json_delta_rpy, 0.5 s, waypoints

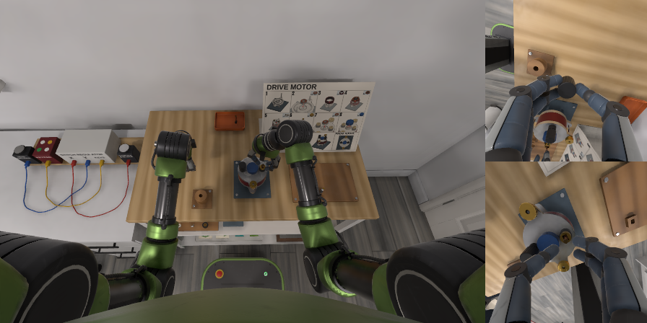R 483 -74 1011, 0 0 -100, -33 -94 0, 20, tips 0 -19 145, 12 18 146, -12 18 147. L 480 188 1022, 0 0 -100, 98 18 0, 18, tips 0 21 145, 12 -14 147, -12 -14 146. Base. Head 0 62. Camera 97 0 1755, 47 0 -88, 0 -100 0

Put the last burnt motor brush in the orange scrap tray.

{"right": {"position": {"x": 0.1, "y": 0.1, "z": -16.5}, "rotation": {"roll": 0.0, "pitch": -0.1, "yaw": 0.0}, "thumb": {"thumb_x": 0.0, "thumb_y": -0.1, "thumb_z": 0.0}, "index": {"index_x": 0.0, "index_y": -0.5, "index_z": -0.4}, "middle": {"middle_x": 0.0, "middle_y": 0.5, "middle_z": 0.0}}, "left": {"grip": 0.02, "thumb": {"thumb_x": 0.0, "thumb_y": -8.6, "thumb_z": -2.7}, "index": {"index_x": 0.0, "index_y": 8.5, "index_z": -3.1}, "middle": {"middle_x": 0.0, "middle_y": 8.6, "middle_z": -3.5}}, "base": {"forward": 0.0, "left": 0.1, "turn_left": 0.0}}
